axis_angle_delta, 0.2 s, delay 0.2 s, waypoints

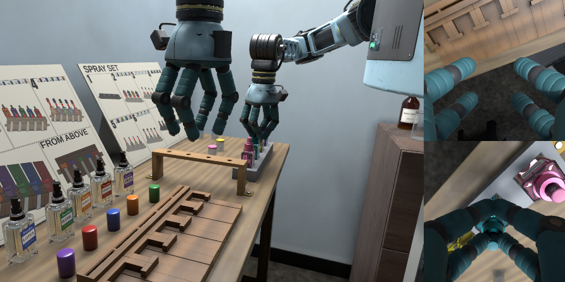R 321 -207 103, 0 0 -100, 82 57 0, 0, tips 19 -6 130, 19 5 130, -19 9 131, -19 -12 131. L 420 197 207, 0 0 -100, -57 -82 0, 32, tips 19 24 131, 19 -24 131, -19 -24 131, -19 24 131. Base. Camera 349 612 301, 11 -96 -27, -99 -13 4

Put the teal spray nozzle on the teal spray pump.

right position: 0.2 -0.2 0.0; rotation: 0.64 0.55 0.53 0.7; thumb: 0.0 0.9 -0.4; index: 0.0 -1.5 -0.8; middle: 0.0 -1.8 -0.8; ring: 0.0 1.9 -0.8
left position: 0.1 -0.1 0.0; rotation: 0.26 0.09 -0.96 0.3; gripper: 3.2; thumb: 0.0 0.0 0.0; index: 0.0 0.0 0.0; middle: 0.0 0.0 0.0; ring: 0.0 -0.1 0.0
base: 0.0 0.0 0.0
